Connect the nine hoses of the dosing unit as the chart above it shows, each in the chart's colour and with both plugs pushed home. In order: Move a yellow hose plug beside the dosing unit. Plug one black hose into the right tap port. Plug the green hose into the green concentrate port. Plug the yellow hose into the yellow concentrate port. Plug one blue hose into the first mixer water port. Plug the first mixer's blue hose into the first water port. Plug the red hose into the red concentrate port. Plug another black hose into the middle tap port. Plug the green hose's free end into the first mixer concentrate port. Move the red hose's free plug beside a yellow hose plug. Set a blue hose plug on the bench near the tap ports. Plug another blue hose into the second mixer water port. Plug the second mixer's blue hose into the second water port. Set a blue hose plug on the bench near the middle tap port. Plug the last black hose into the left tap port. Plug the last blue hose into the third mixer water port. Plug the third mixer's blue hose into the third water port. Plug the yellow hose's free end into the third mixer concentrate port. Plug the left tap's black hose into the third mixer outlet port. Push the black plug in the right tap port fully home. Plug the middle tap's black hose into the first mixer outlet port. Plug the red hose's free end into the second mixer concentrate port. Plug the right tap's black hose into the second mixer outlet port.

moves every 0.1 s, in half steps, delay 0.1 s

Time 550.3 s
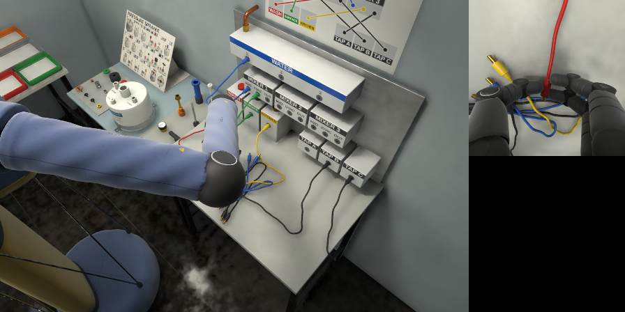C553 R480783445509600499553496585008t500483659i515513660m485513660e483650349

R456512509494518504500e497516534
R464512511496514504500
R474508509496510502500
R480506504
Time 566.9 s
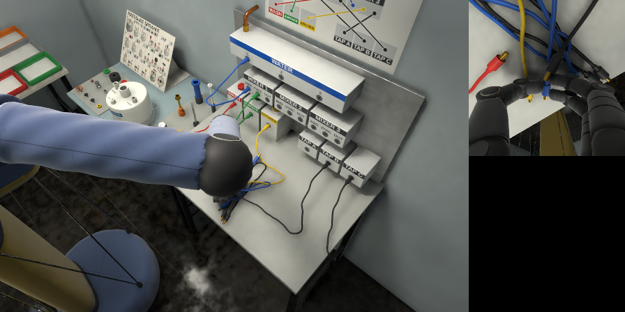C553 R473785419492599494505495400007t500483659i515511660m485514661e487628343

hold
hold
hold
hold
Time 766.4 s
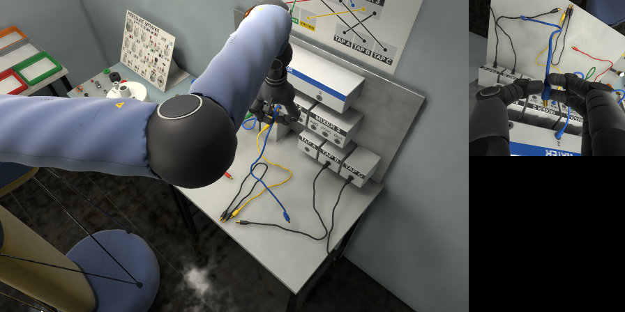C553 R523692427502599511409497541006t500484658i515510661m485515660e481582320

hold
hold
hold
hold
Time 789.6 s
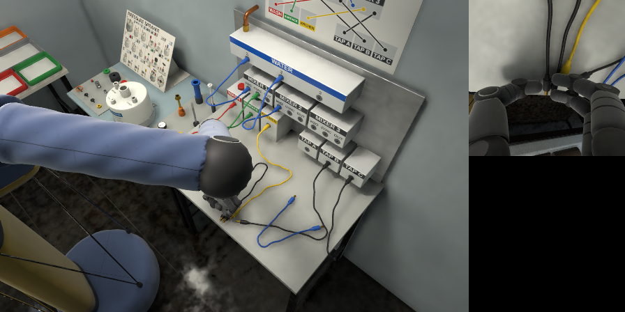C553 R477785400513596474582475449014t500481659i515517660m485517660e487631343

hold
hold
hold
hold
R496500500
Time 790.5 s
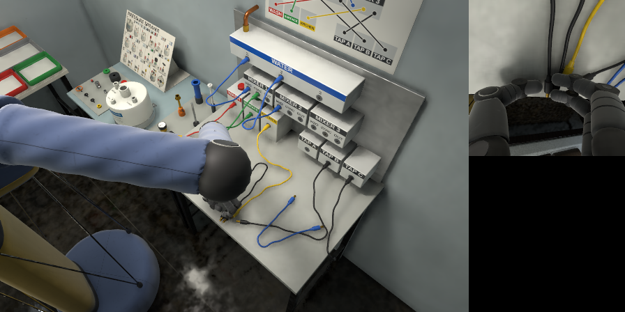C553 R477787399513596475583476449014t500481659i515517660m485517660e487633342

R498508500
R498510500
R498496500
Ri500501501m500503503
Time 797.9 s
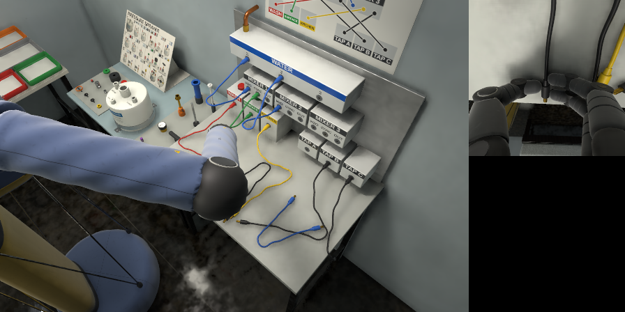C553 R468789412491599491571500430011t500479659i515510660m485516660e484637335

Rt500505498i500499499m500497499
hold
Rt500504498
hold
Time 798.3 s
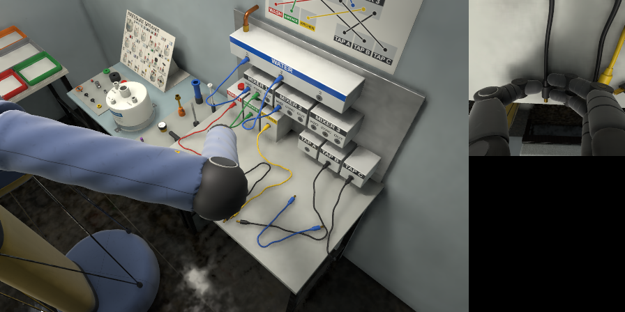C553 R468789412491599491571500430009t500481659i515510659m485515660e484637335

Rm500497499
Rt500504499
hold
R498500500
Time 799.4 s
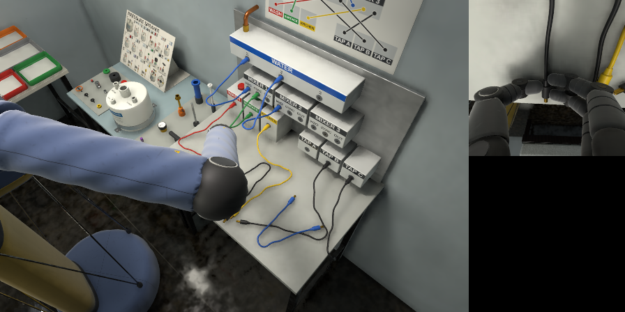C553 R468789412491599491571500430009t500482659i515510659m485515660e484637335

Rt500507496i500495498m500494497
R496494500t500509495i500494497m500493496
R496492500i500493497
R498490502t500508496m500493497
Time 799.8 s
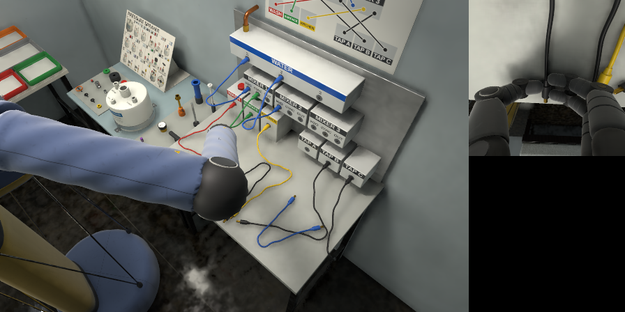C553 R468789412490599491571500430007t500483658i515510660m485515660e484637335

R498488502
R496486500
R498488500
R498492500
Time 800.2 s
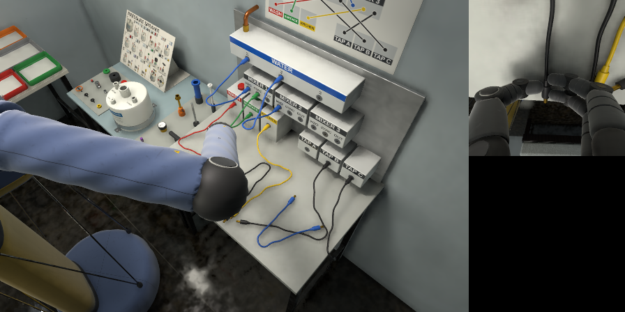C553 R468787411491599491571500430007t500483658i515510660m485514660e485636334

hold
hold
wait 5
R500490502
R502484504500502500500
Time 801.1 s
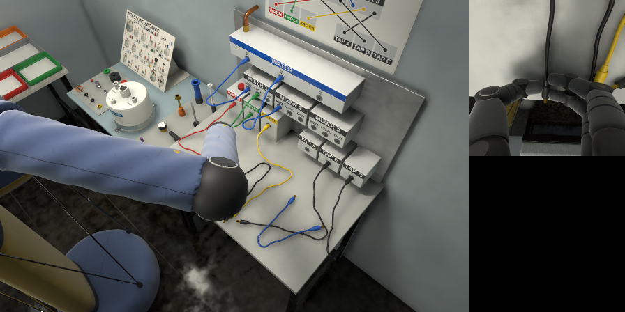C553 R468787412490599491571500430007t500483658i515510660m485514660e485635334

R504476504500506500500
R506470502500506500500
R508464502500508498500
R510458504500510498500
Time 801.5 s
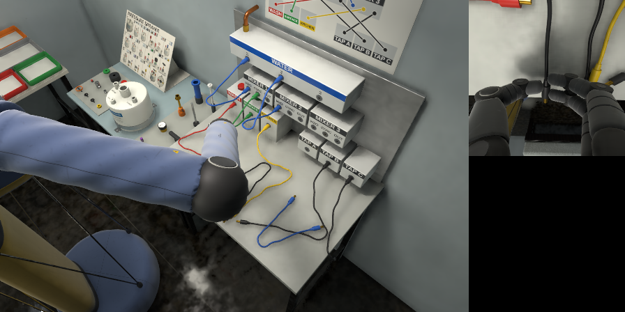C553 R469783412490599491569500428007t500483658i515510660m485514660e485633333

R514450504500512500500
R516442504500512500500
R516440506500516500500
R516440506500518500500e500470482
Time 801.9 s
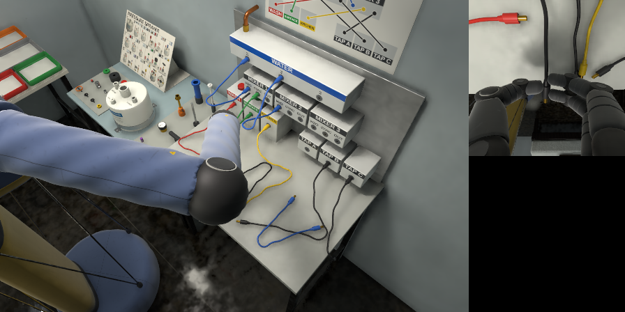C553 R472773413490599492563500422007t500483658i515510660m485514660e484629329

R516440504500522500500
R514440502500524500500
R514442500500526498500
R514442500500528498500
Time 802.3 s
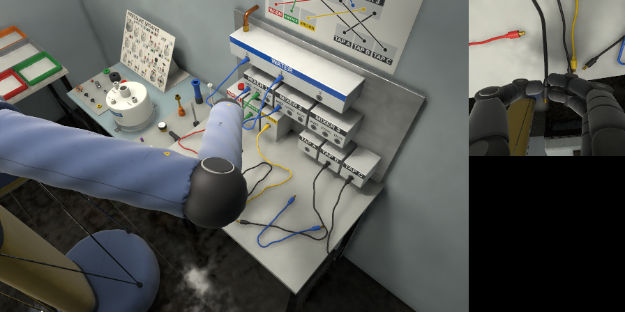C553 R476760414489599495550501413007t500483658i515510660m485514660e484623324

R512440500500528500500
R512440500500528500500
R512444498498530500500
R514446500498530500500e496478484
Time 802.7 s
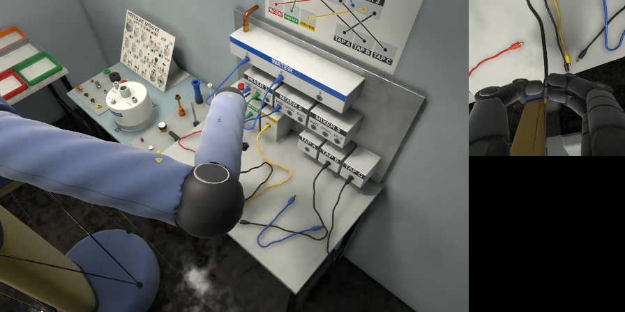C553 R479748413489599497531501405007t500483658i515510660m485514660e483618318

R514446500500530500500
R514446502500528500500
R512446502500528500500
R512444500500528500500
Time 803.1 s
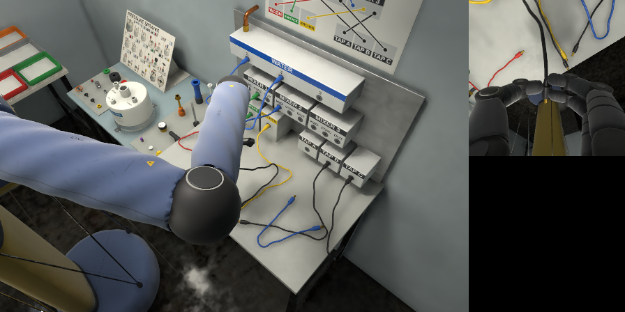C553 R483737413489599500509501400007t500483658i515510660m485514660e481614314

R510444498500530500500
R510446500498530500500e496470488
R510448498498530500500e498460490
R510446500500530500500
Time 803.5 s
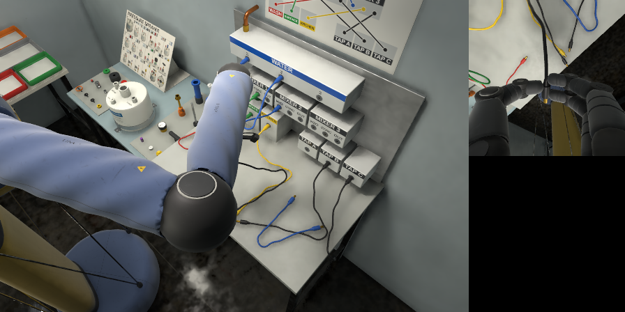C553 R486726413489599502487501401007t500483658i515510660m485514660e480609310

R508446498500528500500e494466484
R508450498498528500500e496462492
R508448502498528500500
R506452504498530500500e496474492
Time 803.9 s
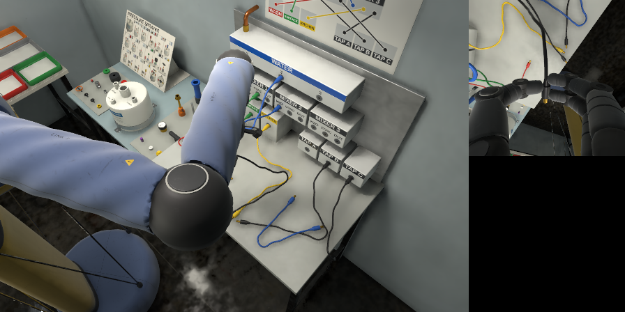C553 R489715413490599504466501406007t500483658i515510660m485514660e479601307

R508446504500530498500e494462492
R506450504500530500500
R502450502500528500500
R502450502498528500500e494476492
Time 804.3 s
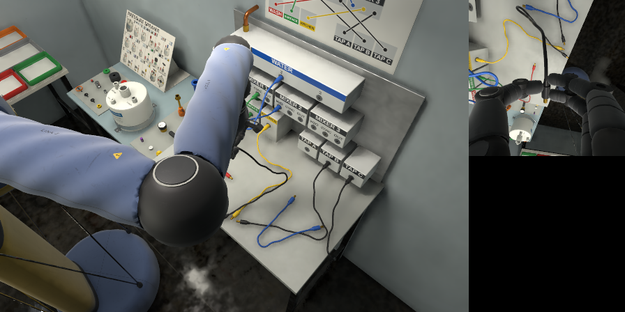C553 R491705413491599506446501416007t500483658i515510660m485514660e478595305

R500450504498530500500e494464496
R498450506498530500500
R496452506500528500500e494480494
R496454506500528500500e494476494
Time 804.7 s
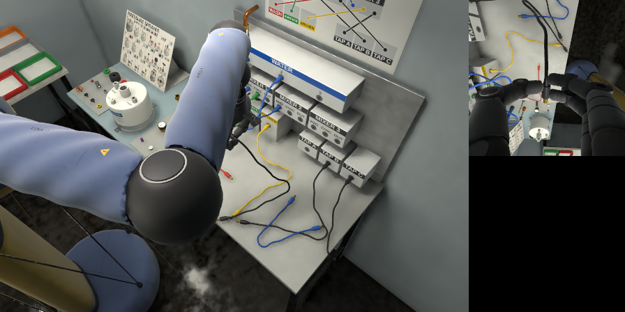C553 R492695414493599508429500430007t500483658i515510660m485514660e476589304

R496454506500530500500e494468498
R496454506498530500500
R496456506498528500500
R494454508500528500500
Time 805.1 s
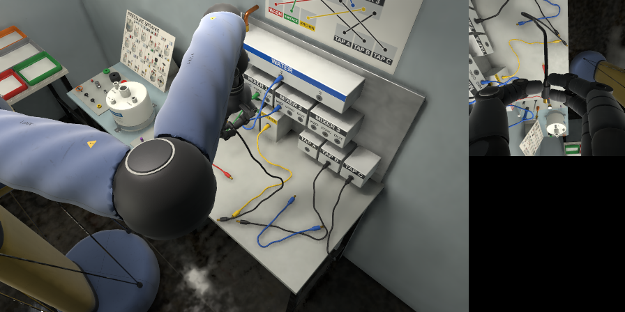C553 R491686415495599509415500447007t500483658i515510660m485514660e475583304

R494454508500530500500e492474496
R492456506500530500500e490462500
R492452508500528500500
R492452508500528500500
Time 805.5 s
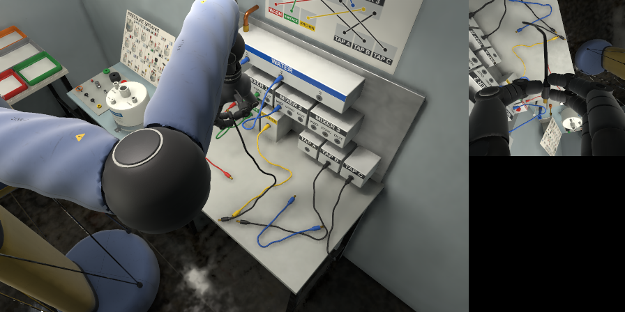C553 R491677416497599510406500467007t500483658i515510660m485514660e474577303

R492458508498530500500e498484502
R492460510498530500500e496472506
R490462514500528500500e494462508
R488464516500528500500
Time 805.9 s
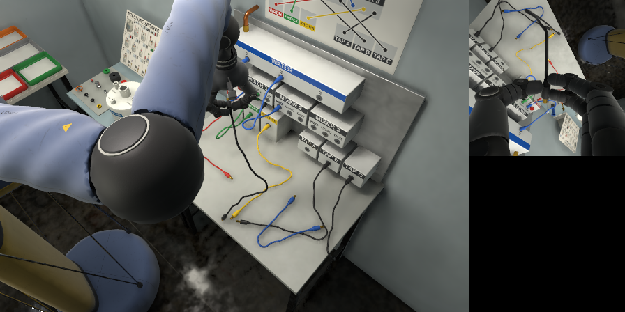C553 R490669418499599510401500488007t500483658i515510660m485514660e473572304

R484466516500530500500
R484470516500530500500
R484472518500528500500e498482512
R484474518500528502500e494468516
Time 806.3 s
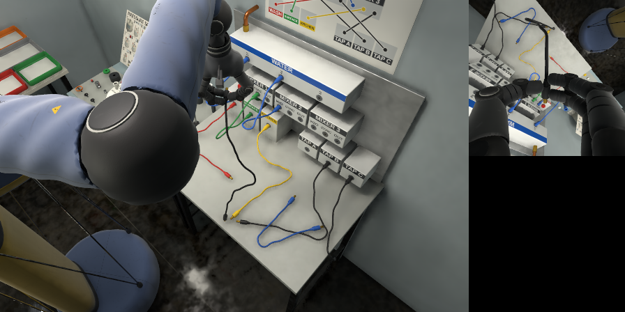C553 R488662422502599511400501510007t500483658i515510660m485514660e472567307

R482474520500530500500e492462518
R480476522498530500500
R478480524500528500500
R481482526500528500500e502486520
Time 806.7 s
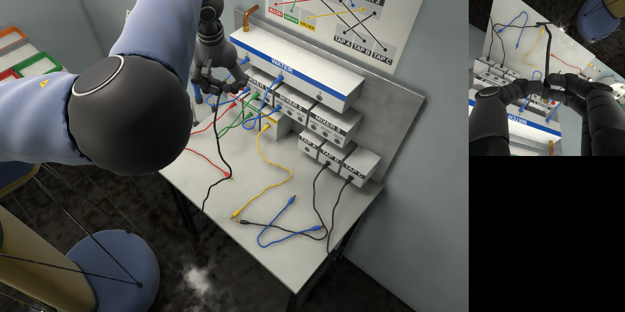C553 R485657426504599510405500531007t500483658i515510660m485514660e471559311

R479484526500530500500
R477486526500530500500
R475488529500528500500
R475490529500528502500
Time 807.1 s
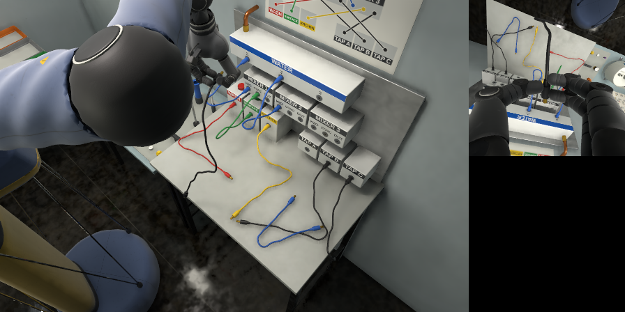C553 R481654431506599509414500551007t500483658i515510660m485514660e472555317

R473490531500530502500e505484530
R473492531500530500500e499468532
R471492533500528500500e493458536
R471490531500528500500
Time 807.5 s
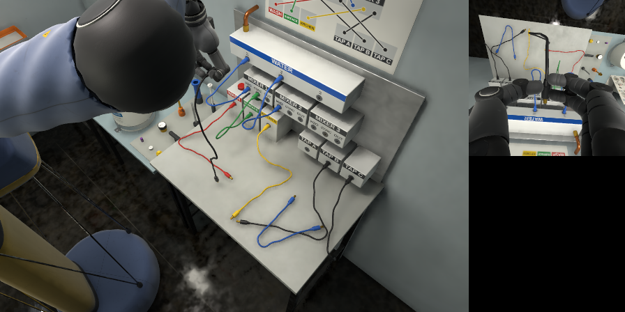C553 R476653438507599507427500569007t500483658i515510660m485514660e472550325

R471490533500530500500
R473492531502530500500e503488536
R473492531502528500500
R473492531500528500500
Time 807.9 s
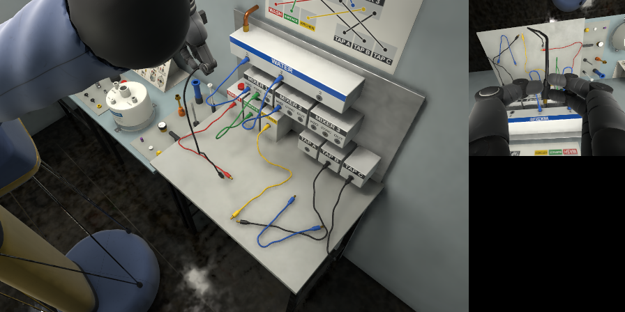C553 R471652444509599506444500583007t500483658i515510660m485514660e472544334

R475494529500526502500
R477492526500522502500
R480492518500520500500
R482494514500516500500
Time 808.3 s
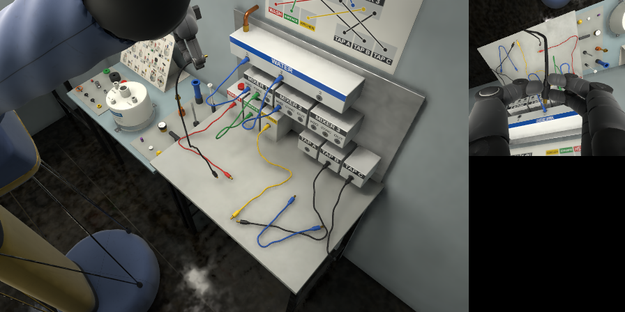C553 R466651450509599504461500592007t500483658i515510660m485514660e472541342

R486496512500512500500
R488496510500508500500e498498508
hold
hold
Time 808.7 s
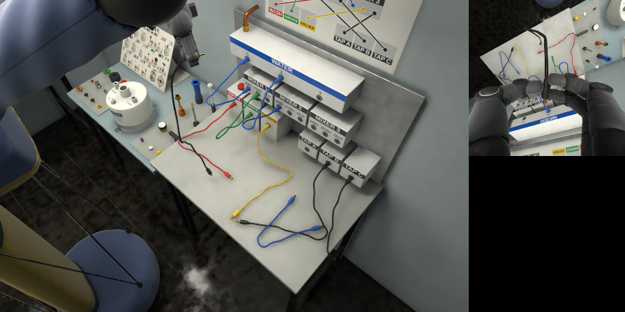C553 R464651453510599503470500595007t500483658i515510660m485514660e472540346

hold
hold
hold
hold
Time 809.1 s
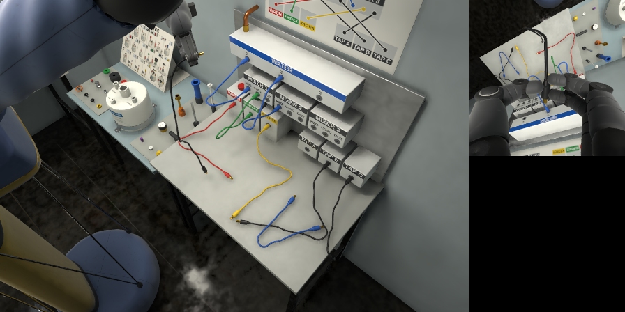C553 R464650453510599503470500595007t500483658i515510660m485514660e471539347

hold
hold
hold
hold
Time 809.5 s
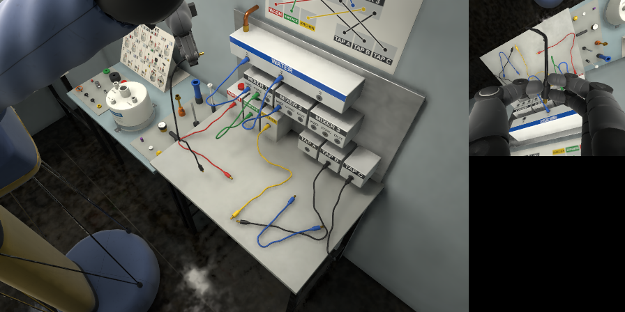C553 R464650453510599503470500595007t500483658i515510660m485514660e471539347

hold
hold
hold
hold
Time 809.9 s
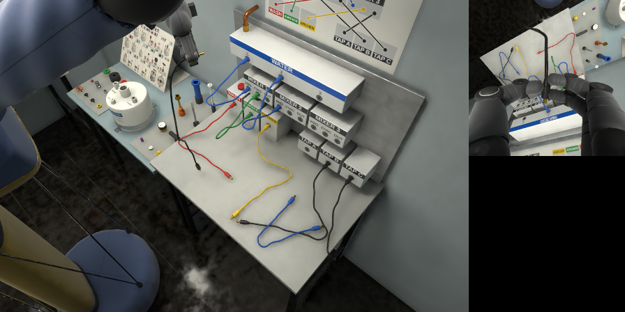C553 R464650453510599503470500595007t500483658i515510660m485514660e471539347

hold
hold
hold
hold
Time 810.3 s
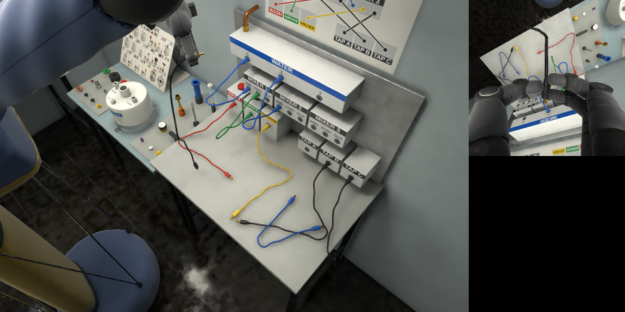C553 R464650453510599503470500595007t500483658i515510660m485514660e471539347

hold
hold
hold
hold
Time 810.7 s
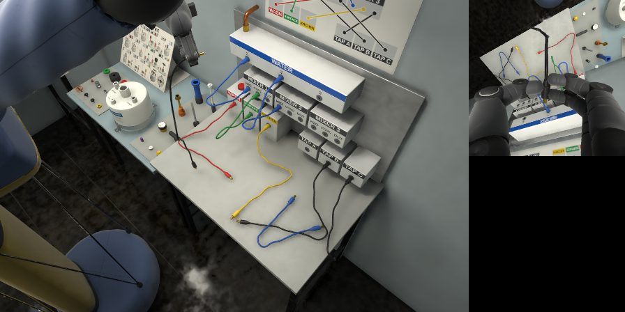C553 R464650453510599503470500595007t500483658i515510660m485514660e471539347

hold
hold
hold
hold
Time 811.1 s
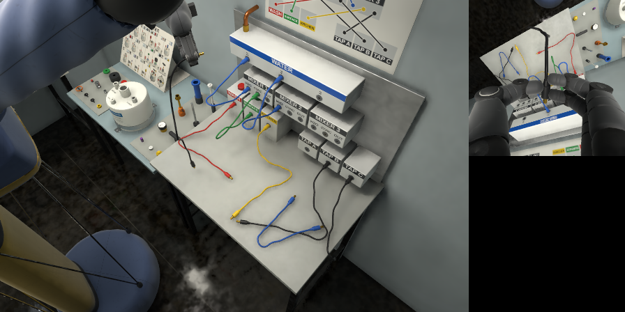C553 R464650453510599503470500595007t500483658i515510660m485514660e471539347

hold
hold
hold
hold
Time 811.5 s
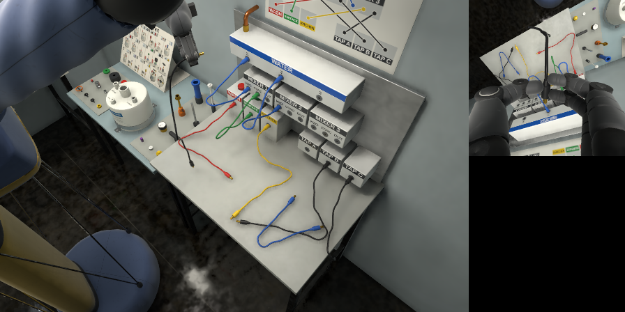C553 R464650453510599503470500595007t500483658i515510660m485514660e471539347

hold
hold
hold
hold
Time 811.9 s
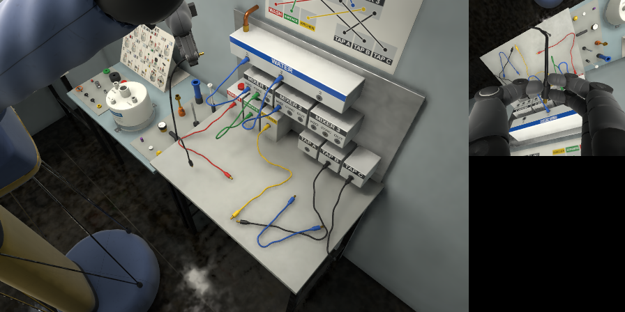C553 R464650453510599503470500595007t500483658i515510660m485514660e471539347

hold
hold
hold
hold
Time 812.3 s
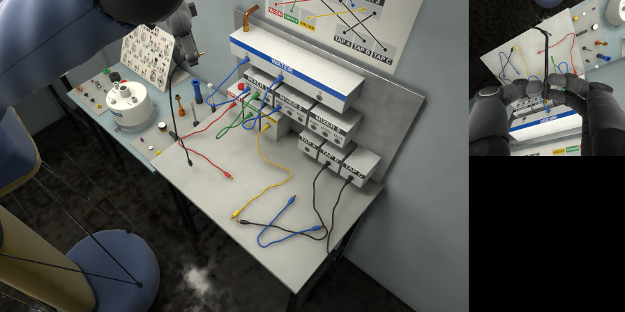C553 R464650453510599503470500595007t500483658i515510660m485514660e471539347

hold
hold
hold
hold
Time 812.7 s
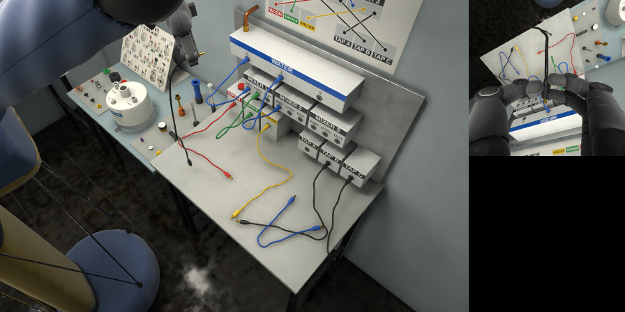C553 R464650453510599503470500595007t500483658i515510660m485514660e471539347

hold
hold
hold
hold
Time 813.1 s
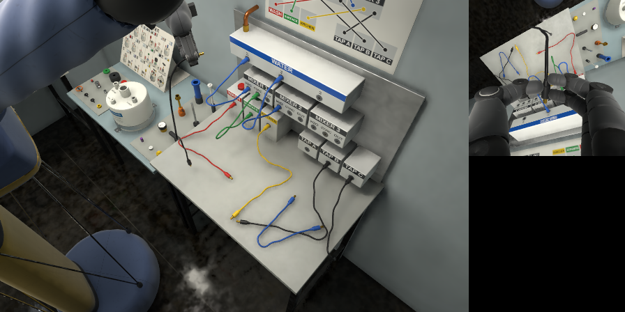C553 R464650453510599503470500595007t500483658i515510660m485514660e471539347

hold
hold
R496504500
R498510500
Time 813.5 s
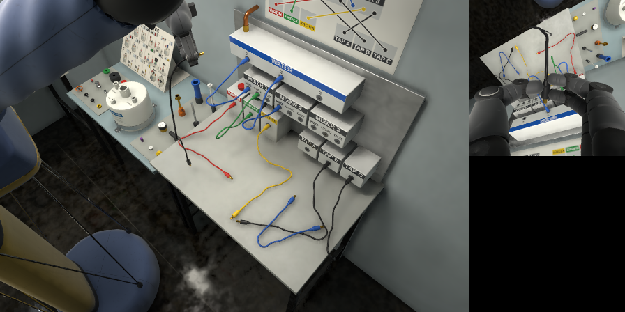C553 R464651453510599503470500595007t500483658i515510660m485514660e471539347

R500518500
R500524500
R500534500500502500500
R502540498e514524502
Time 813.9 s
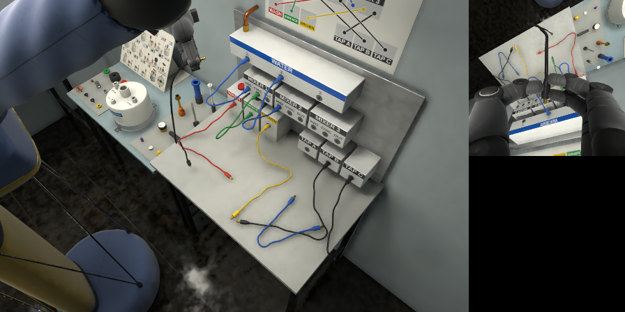C553 R465656453510599503470500595007t500483658i515510660m485514660e473542347

R504548494
R506552490
R508552486
R512550480e514532484
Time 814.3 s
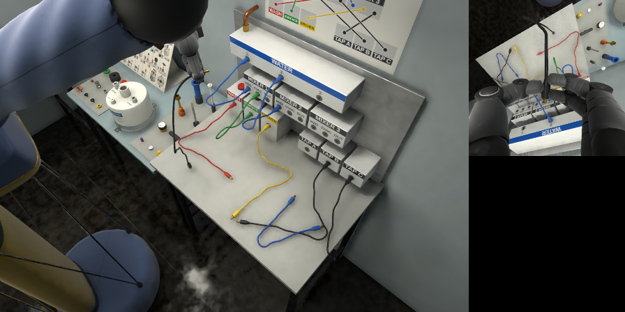C553 R466667452510599503471500596007t500483658i515510660m485514660e476547348

R512548476500502500500
R511548474
R513548472502502498500
R513546470
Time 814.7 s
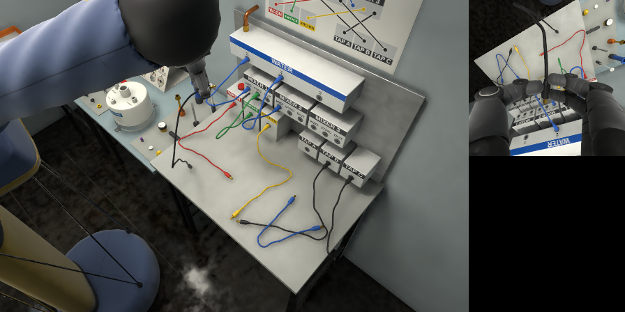C553 R470678446509600503472500596007t500483658i515510660m485514660e478554345

R513544470500502500500e507532472
R515544470500502500500
R515546470500502500500
R515546472
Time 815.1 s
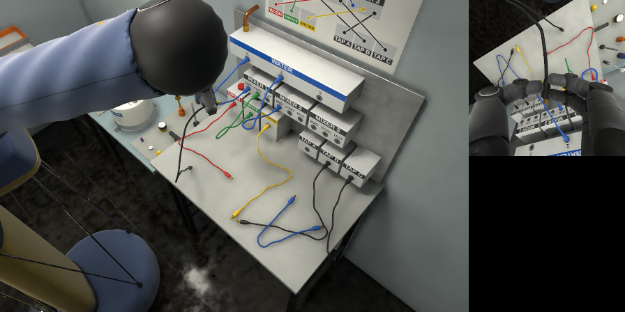C553 R474688440510599503473500596007t500483658i515510660m485514660e480560340

R517548470500502498500
R519548472e507550468
R519546474e509562464
R521546474
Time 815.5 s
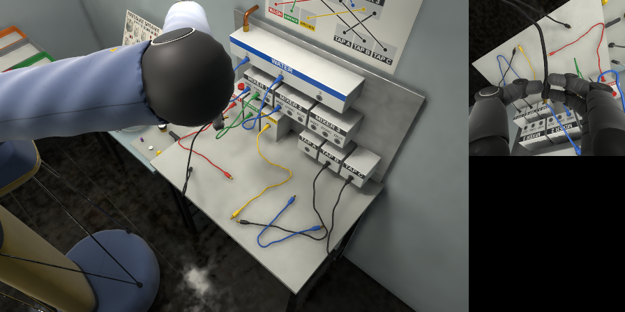C553 R479699434510599503474500597007t500483658i515510660m485514660e482569334

R524544476
R524544478500498500500e503550470
R526542479500496498500e503562466
R528544479500496498500
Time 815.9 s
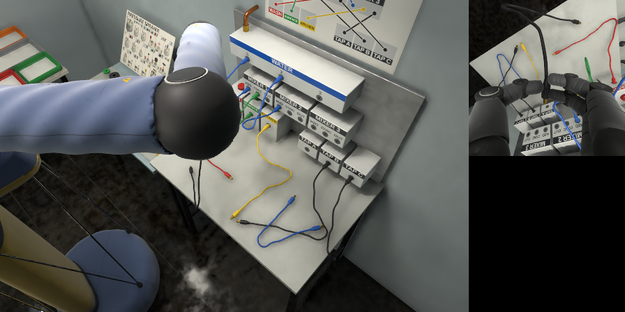C553 R484709429510599503473500596007t500483658i515510660m485514660e483579329

R532544481502496498500
R532542481502494498500
R532540481500494498500e500546476
R532540483500494498500
